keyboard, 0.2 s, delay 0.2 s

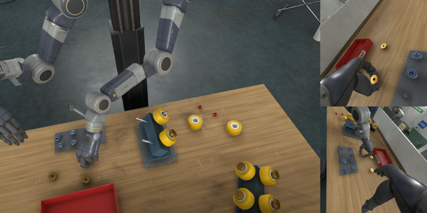R -516 717 506, 0 100 0, 86 0 -51, 96, tips 15 -12 123, 21 106 124, 4 106 125, -13 107 122, -28 104 102. L -268 851 470, -1 100 0, 35 1 94, 22, tips 15 -29 124, 23 -63 125, 6 -67 125, -10 -40 60, -21 -40 55. Base. Camera 870, 0 76 65, 100 0 0

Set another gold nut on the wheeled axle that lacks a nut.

L> d2 r21 w2 x15 middle 0 1 0
